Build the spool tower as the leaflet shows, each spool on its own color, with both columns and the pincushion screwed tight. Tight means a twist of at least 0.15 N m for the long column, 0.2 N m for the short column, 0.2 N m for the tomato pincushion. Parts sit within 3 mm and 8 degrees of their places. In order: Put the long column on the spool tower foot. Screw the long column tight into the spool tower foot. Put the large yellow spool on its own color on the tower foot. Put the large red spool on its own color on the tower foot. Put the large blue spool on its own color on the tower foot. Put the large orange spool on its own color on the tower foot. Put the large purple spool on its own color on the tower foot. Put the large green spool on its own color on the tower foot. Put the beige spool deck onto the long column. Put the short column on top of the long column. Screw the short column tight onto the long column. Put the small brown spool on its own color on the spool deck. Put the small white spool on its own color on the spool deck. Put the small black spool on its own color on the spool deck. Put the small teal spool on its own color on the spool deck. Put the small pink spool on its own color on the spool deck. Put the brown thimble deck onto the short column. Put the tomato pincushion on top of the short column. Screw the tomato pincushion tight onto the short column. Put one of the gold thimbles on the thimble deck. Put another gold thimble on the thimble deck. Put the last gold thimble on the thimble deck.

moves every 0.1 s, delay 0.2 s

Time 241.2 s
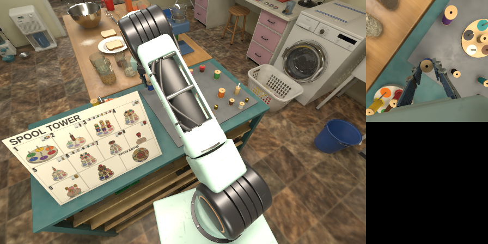C554 R454654421502598518600499494033e482546336 E482554

R478494462
R474495460
R471495459
R468495462
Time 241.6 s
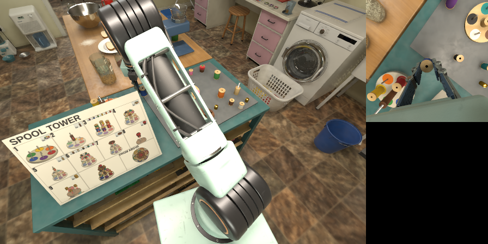C554 R445651406501598518600500495033e478538327 E482554

R466494466
R462493468499499500500
R462493471
R461494474
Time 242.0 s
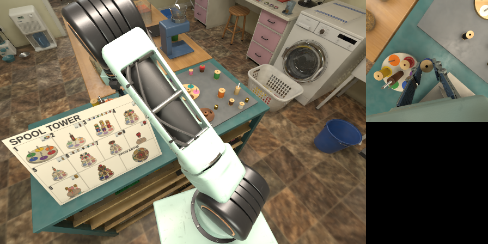C554 R429648388502598518600499495033e470533314 E482554

R458495475
R458497477
R460498479500499500500
R469504484
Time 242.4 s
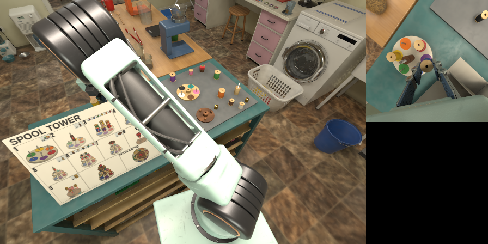C554 R413646378502598518600499495033e465535309 E482554

R479508488
R489510494
R497509498
hold
